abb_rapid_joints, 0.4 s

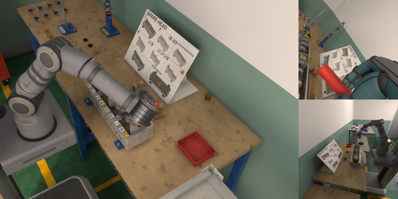R joints 39 29 -23 87 62 100 -127, 399 -225 295, 24 30 -92, 51 77 38, 14, tips 13 25 105, 17 52 105, 4 51 106. Torso joints 586. Base. Camera -18 -880 1101, 39 58 -72, 84 -55 2
MoveAbsJ [38.8,28.7,-22.5,87.0,62.2,99.9,-127.0], vmax, fine, tool0;
g_MoveTo 13.8;
Set_thumb [12.9,25.1,104.6];
Set_index [17.2,51.7,105.5];
Set_middle [3.8,51.4,105.9];
Set_torso [585.5];
Set_base [0.0,0.0,0.0];

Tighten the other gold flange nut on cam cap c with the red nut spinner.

MoveAbsJ [38.5,28.9,-22.3,87.9,62.2,99.0,-127.7], vmax, fine, tool0;
g_MoveTo 0.2;
Set_thumb [14.6,44.2,97.8];
Set_index [16.8,40.0,101.5];
Set_middle [4.0,43.6,102.8];
